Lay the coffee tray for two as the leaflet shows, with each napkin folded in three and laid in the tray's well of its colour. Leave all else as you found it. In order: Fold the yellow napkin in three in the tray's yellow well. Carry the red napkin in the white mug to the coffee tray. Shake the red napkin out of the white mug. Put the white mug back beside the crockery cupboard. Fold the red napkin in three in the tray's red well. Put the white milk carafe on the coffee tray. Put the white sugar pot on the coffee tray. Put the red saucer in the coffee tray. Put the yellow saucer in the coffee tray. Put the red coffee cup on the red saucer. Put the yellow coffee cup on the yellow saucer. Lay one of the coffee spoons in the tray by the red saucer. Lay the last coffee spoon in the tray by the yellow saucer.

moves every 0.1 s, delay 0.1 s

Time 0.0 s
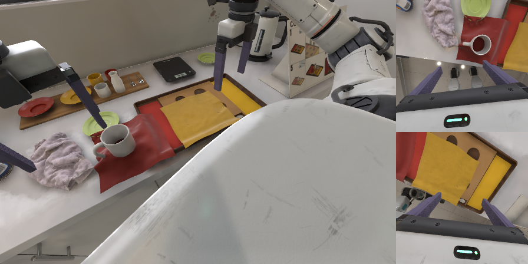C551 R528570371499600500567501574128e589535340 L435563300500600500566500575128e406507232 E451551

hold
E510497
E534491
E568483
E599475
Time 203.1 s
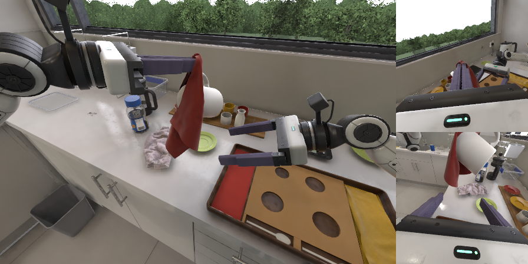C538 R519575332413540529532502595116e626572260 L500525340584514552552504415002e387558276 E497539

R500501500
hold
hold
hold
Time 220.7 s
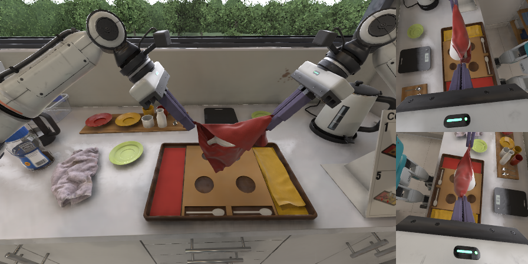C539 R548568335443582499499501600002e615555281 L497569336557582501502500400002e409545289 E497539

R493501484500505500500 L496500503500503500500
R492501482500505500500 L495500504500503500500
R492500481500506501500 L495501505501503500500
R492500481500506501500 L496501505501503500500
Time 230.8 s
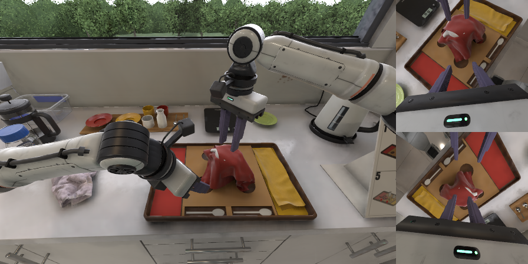C539 R523582333499600499435500576034e588530297 L501598315537585537570500429066e402557285 E497539

R499504501 L510508507500499500500
R498504501 L510509508500499500504
R498504501500501500500 L510510508500498500500
R498505501 L510510508
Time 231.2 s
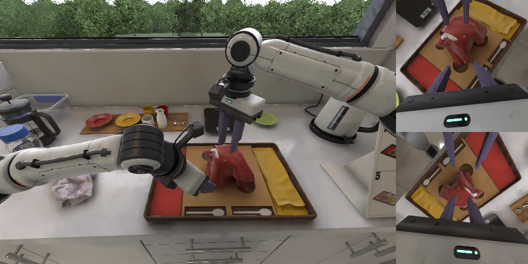C539 R522586334499600499435500576034e588534299 L506605318536586538572500431072e408562286 E497539

R499505501 L509509507500499500500
R499504500 L508509506
R500504500 L507509505
R500505501 L506509504
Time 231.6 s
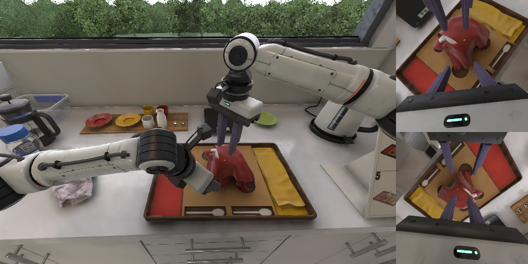C539 R522588334499600499435500576034e588535299 L510609321535586538573500432072e412564288 E497539

R500505501 L504508504
R500504500 L503508504
R500504499 L503508503
R500504500 L504508503
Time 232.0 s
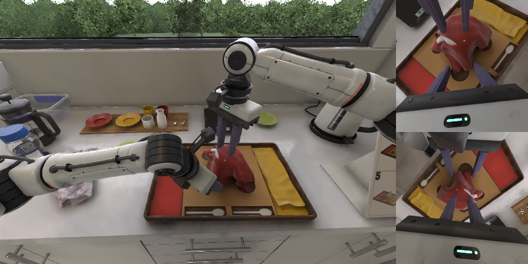C539 R522590334499600499435500576034e588536299 L512613323535586538573500432072e413566288 E497539

R500503500 L503506503
L501503501
R500501500 L500501500
hold
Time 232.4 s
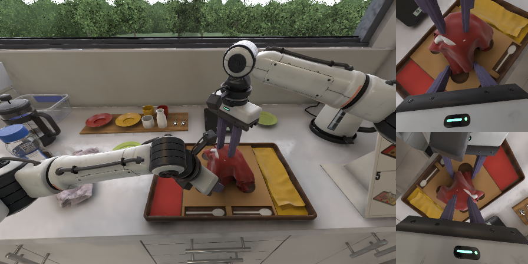C539 R522591334499600499435500576034e588536299 L512614323535586538573500432072e414567287 E497539

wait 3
R500501500
R500502500
R500503500
R500503500
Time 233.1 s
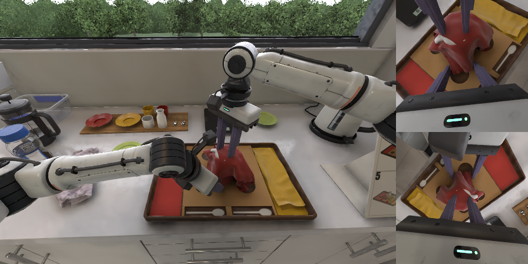C539 R522592334499600499435500576034e588537299 L512614323535586538573500432072e414567288 E497539

R500503500500500499500
R500502500
R500503500
R500503500500500500495
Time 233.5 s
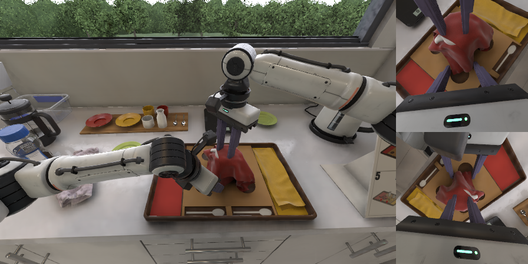C539 R521590334500600499436500577034e587534298 L512612323536586538572500431072e413564288 E497539

hold
hold
R500502500
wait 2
R500503500499500500496
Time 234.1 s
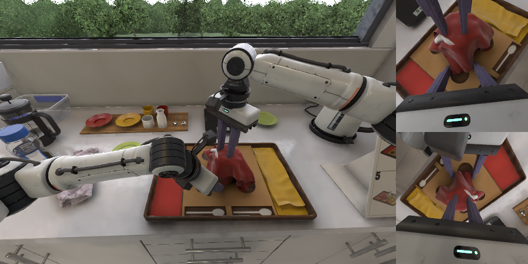C539 R521590334500600499436501577029e587534298 L512612323536586538572500431072e413564288 E497539

hold
hold
R501502500
R501502499500500500496
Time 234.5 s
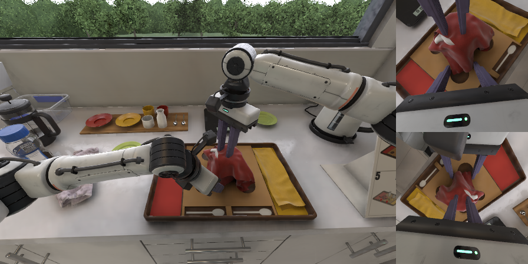C539 R521590334500600499436501577025e587535298 L512612323536586538572500431072e413564288 E497539

hold
R500503500
hold
R500502500500500499496
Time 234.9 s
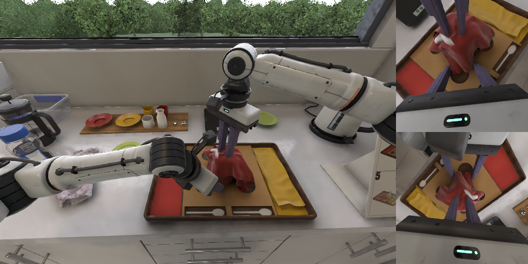C539 R521590334499600499436500577021e587535298 L512612323536586538572500431072e413564288 E497539

hold
hold
R501503500
R501503500500500500495
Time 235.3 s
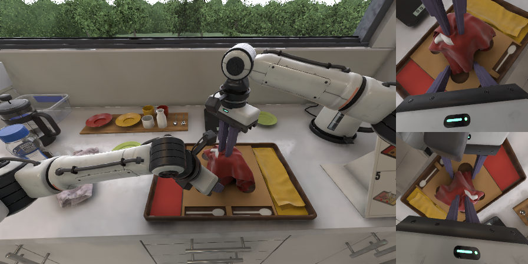C539 R521590334500600499436501577017e587534298 L512612323536586538572500431072e413564288 E497539

hold
R500502500
hold
R500503500499500500497
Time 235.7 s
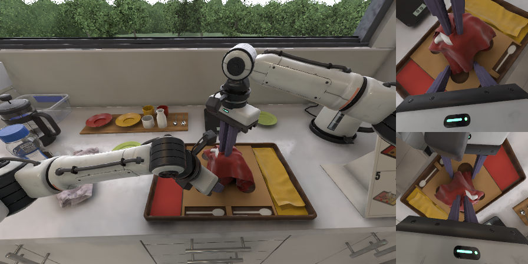C539 R521590334500600499436500577012e587535298 L512612323536586538572500431072e413564288 E497539

hold
hold
R501502500
R501502500500500500497
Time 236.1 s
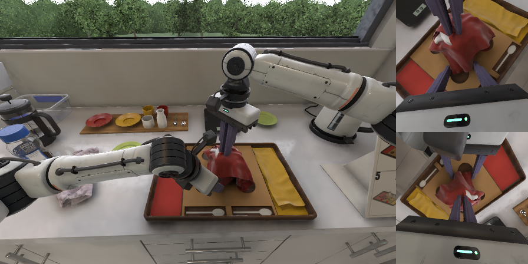C539 R521590334499600499436501577008e587535298 L512612323536586538572500431072e413564288 E497539

hold
R500503500500500500505
hold
R500502500500500499495
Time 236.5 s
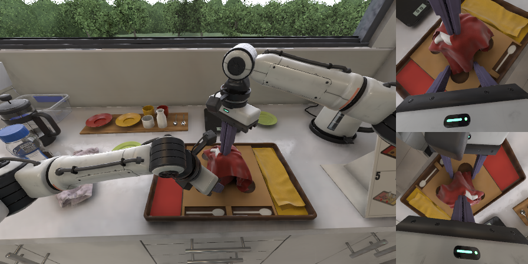C539 R521590334499600499436500577002e587535298 L512612323536586538572500431072e413564288 E497539

hold
hold
hold
R501503500
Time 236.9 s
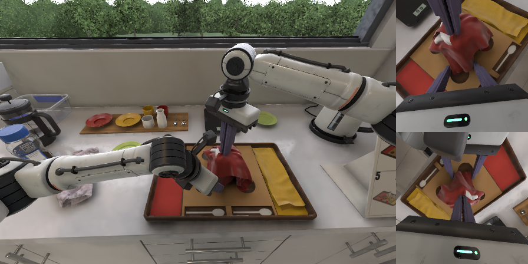C539 R521590334500600499436501577002e587535298 L512612323536586538572500431072e413564288 E497539

hold
hold
R500502500
hold
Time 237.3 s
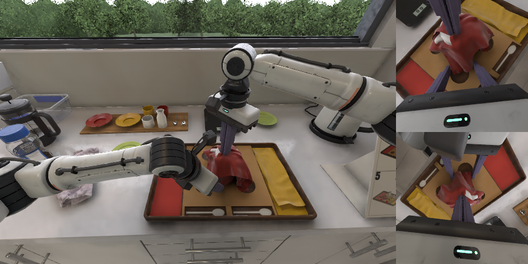C539 R521590334500600499436501577002e587535298 L512612323536586538572500431072e413564288 E497539

hold
R501503500
hold
hold
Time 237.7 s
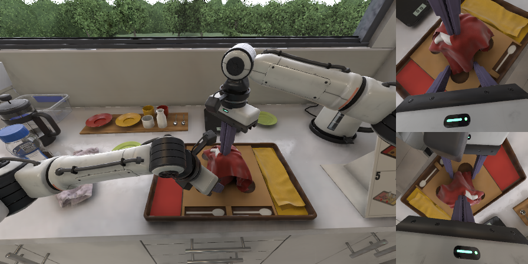C539 R521590334500600499436501577002e587535298 L512612323536586538572500431072e413564288 E497539

hold
hold
hold
L500500500500499500488
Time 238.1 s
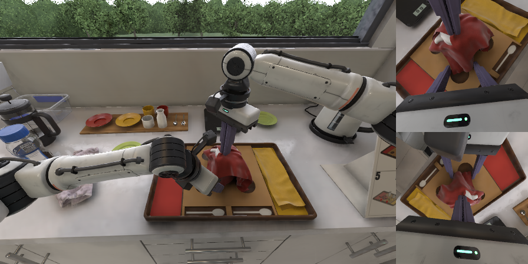C539 R521590334500600499436500577002e587535298 L512612323536586538572500431072e413564288 E497539

hold
L501500500500500500500
hold
L500501501
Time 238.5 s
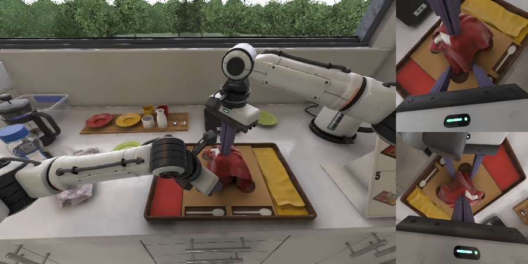C539 R521590334500600499436500577002e587535298 L512612323536585538573500431060e413564289 E497539

hold
hold
L500500500500500500488
hold
L500500500500500500488
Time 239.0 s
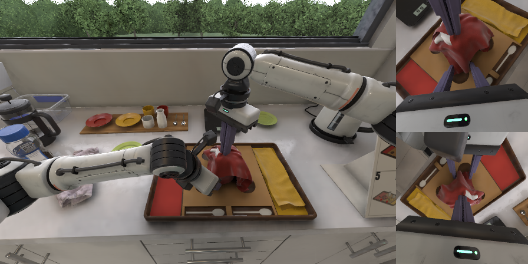C539 R521590334500600499436500577002e587535298 L512612323536585538573500431048e413564288 E497539

hold
hold
hold
hold
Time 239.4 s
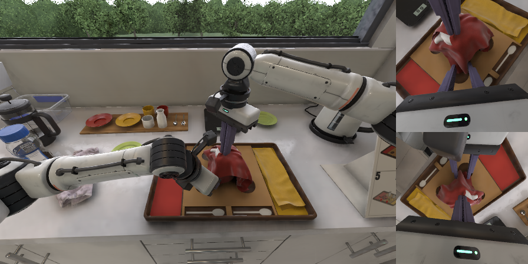C539 R521590334500600499436500577002e587535298 L512612323536585538573500431036e413564288 E497539

hold
hold
hold
hold
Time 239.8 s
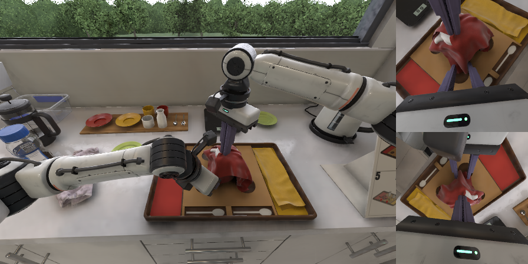C539 R521590334500600499436500577002e587535298 L512612323536585538573500431036e413564288 E497539

hold
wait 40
L500500501500500500490
L500500501500500500490
L500500500500500500490
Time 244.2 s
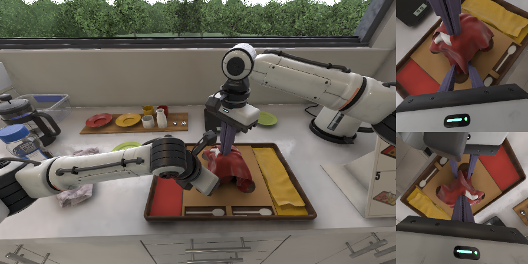C539 R521590334500600499436500577002e587535298 L512612323536585538573500431026e413564288 E497539

L500500500500500500497
hold
hold
hold
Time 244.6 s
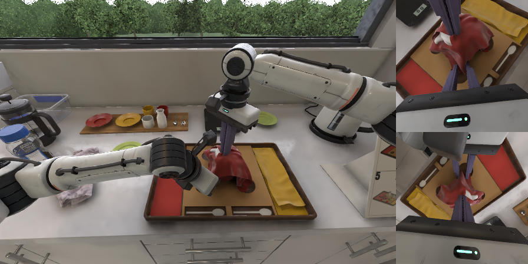C539 R521590334500600499436500577002e587535298 L512612323536585538573500431023e413564288 E497539

hold
L500500500500500500490
hold
L500500500500500500497
hold
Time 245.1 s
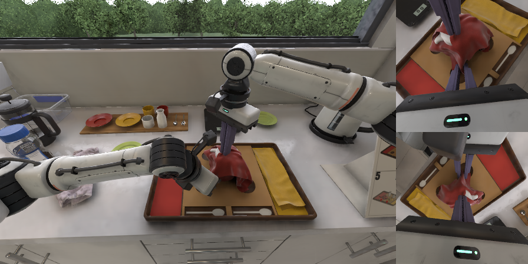C539 R521590334500600499436500577002e587535298 L512612323536585538573500431010e413564288 E497539

L500501501500500500495
L500501501500500500495
hold
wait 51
R501500501500499500500
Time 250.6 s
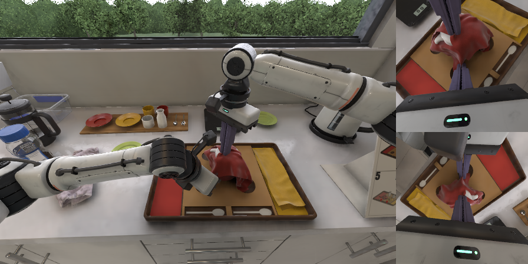C539 R521590334500600499436500577002e587535298 L512612323536585538573500431002e413564288 E497539

R501499501499498500500
R502495502499497500500
R503491503500496500500
R504490504500496500500
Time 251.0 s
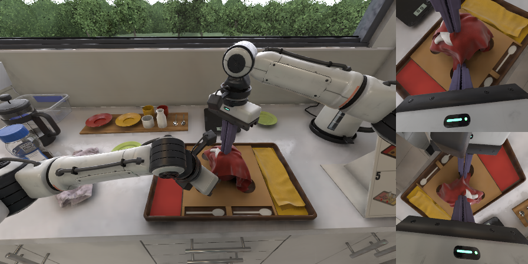C539 R523590335500600498432501573002e588536299 L512614323535585538573500432002e414567287 E497539

R504491504499496501500
R505493505
R507494506498499502500
R507495507497500503500
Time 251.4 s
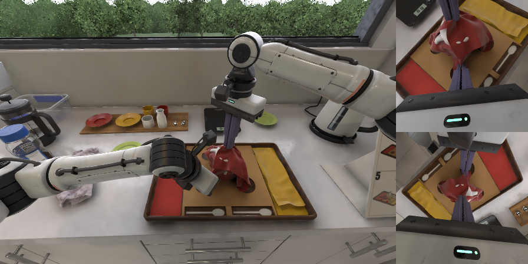C539 R525587337498600496429501571002e589535299 L512614323535585538573500432002e414567287 E497539

R507497508497500503500
R507498508497500503500
R508498507497500503500
R508499507497500504500
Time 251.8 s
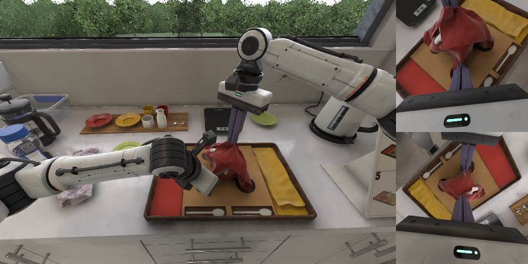C539 R529586340493599491429501571002e589536298 L512614323535585538573500432002e414567287 E497539

R507501508496500505500
R507502508495500505500
R507503507495500505500 L500500500
R507503507495500505500
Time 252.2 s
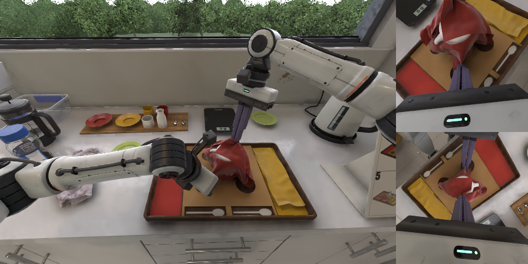C539 R532586344485598484429501570002e590538298 L512614323535585538573500432002e414567287 E497539

R507504507495500505500
R506505506495500505500
R505506505496500505500
R504507505496500505500
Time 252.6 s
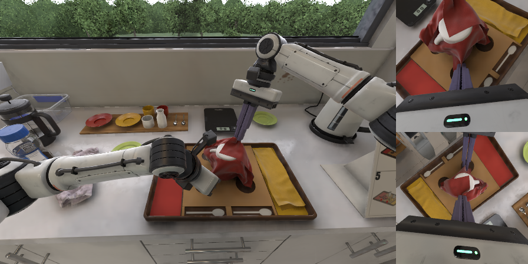C539 R534589346478595476429501570002e589540299 L512614323535585538573500432002e414567287 E497539

R504508505495500505500
R503509504495500504500
R504509504496500504500
R503507503498500503500
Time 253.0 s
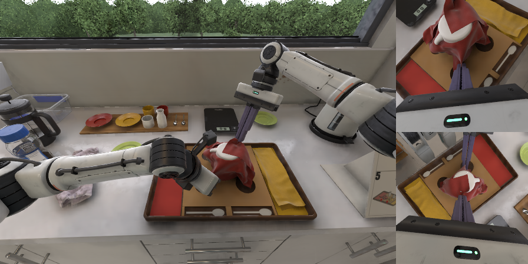C539 R536592348471591469429501570002e586543300 L512614323535585538573500432002e414567288 E497539

R501504502499500502500
hold
hold
hold
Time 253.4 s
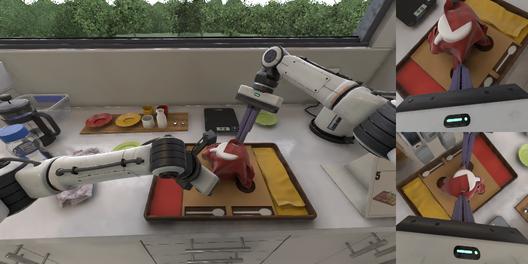C539 R536591348469590468430500571002e584541299 L512612323536585538573500431002e413564288 E497539

hold
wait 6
L500500500500500500507
hold
hold
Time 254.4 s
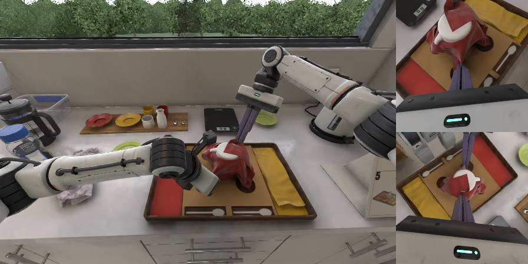C539 R536591348469590469430500571002e584541299 L512612323536585538573500431002e413564288 E497539

hold
hold
hold
L500500500500500500491
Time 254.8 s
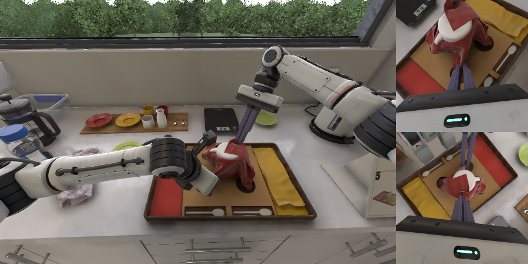C539 R536591348469590469430500571002e584541299 L512612323536585538573500431009e413564288 E497539

hold
hold
hold
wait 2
R500503500
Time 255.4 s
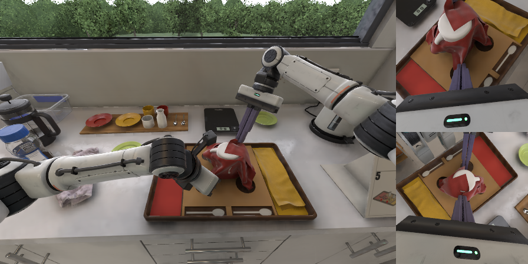C539 R536591348469590469430500571002e584541299 L512612323536585538573500431002e413564288 E497539

R500505500
R500506500 L499500499
R500506499
R500506499
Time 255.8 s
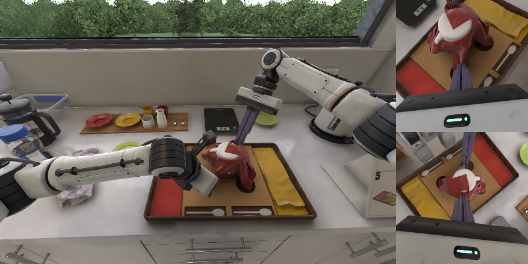C539 R535593348469590469430500571002e585542299 L511612323536585538573500431002e412564288 E497539

R500506500
R500506500
R499506500 L499500499
R500506500
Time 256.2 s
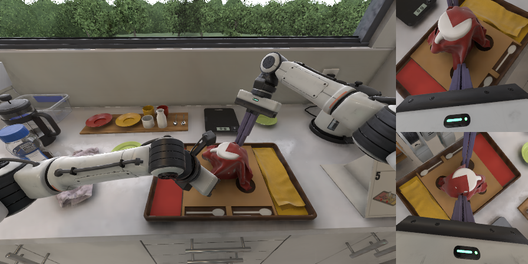C539 R535595347469590468430500571002e585543299 L511612323536585538572500431002e412564288 E497539

R500507500500500499500
R500508500 L500501500
R500509500 L499501500
R501508500
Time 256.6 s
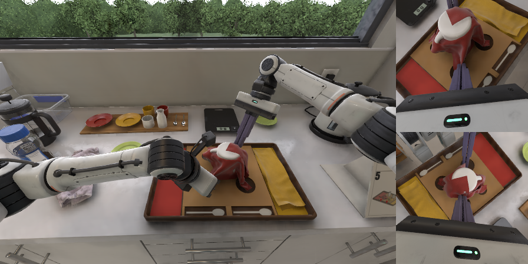C539 R535596347468589468430501571002e585544299 L511612322536585538573500431002e412565288 E497539

hold
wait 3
L501501501
hold
hold
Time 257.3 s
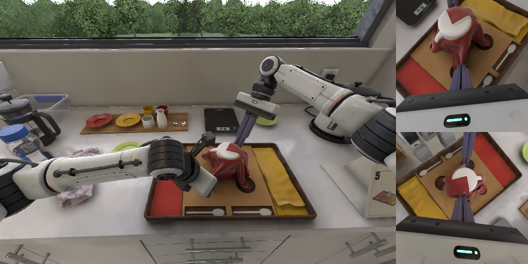C539 R535596347468589468430500571002e585544299 L511612323536585538573500431002e412565288 E497539

hold
R501509500
R501511500 L499500500
R501512501
R501513501 L499501500
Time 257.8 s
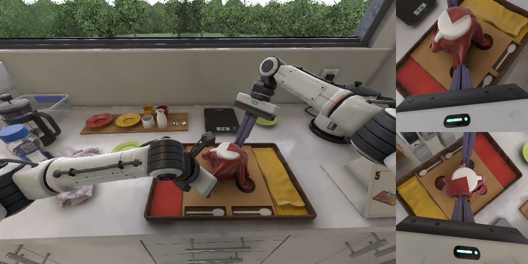C539 R535598347468589468430500571002e585545299 L511612322536585538573500431002e412565288 E497539

R502512500
R502513501 L499501500
R502515501e502502499 L499501500
R502514502
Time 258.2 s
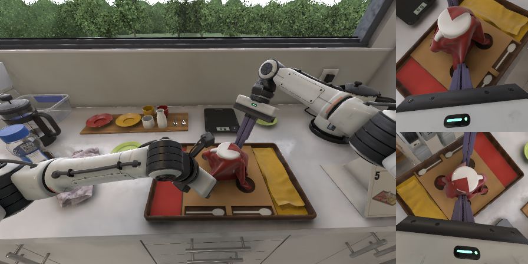C539 R535599347468589467429500571002e584545299 L510612322536585538573501431002e411565288 E497539

R502516502 L499501500
R502518502
R502518502
R502519502 L500501500
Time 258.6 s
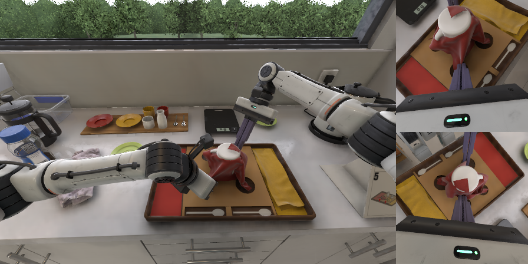C539 R535600347467588467429500571002e584546299 L510613322536585538573501431002e411565288 E497539

R502519502
hold
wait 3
L500502503
hold
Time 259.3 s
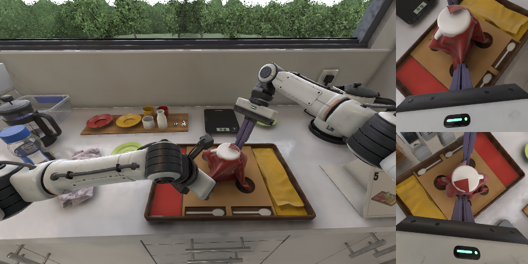C539 R535601347467588467429500571002e584547300 L510613322536585538573501431002e411565288 E497539

hold
hold
hold
hold
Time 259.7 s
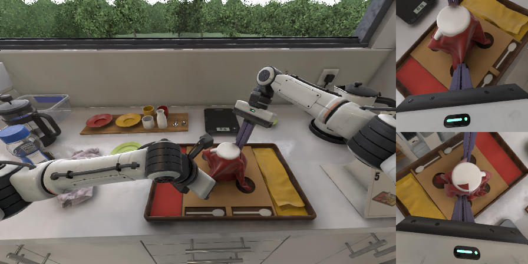C539 R535604347469589468430501571002e585547299 L510613322536585538573500431002e411565287 E497539

hold
hold
hold
R501506501
R502508501 L499501500
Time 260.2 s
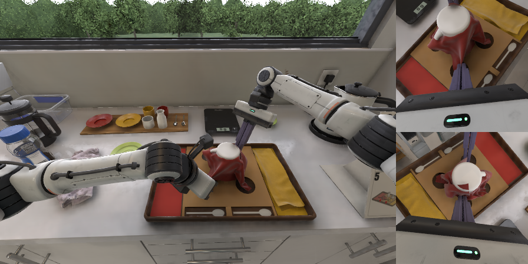C539 R535604347469589468430501571002e585548299 L510613322536585538573500431002e411565287 E497539

R502509501 L498501499
R502510501
R502511501 L499501499
R502511501 L499501499
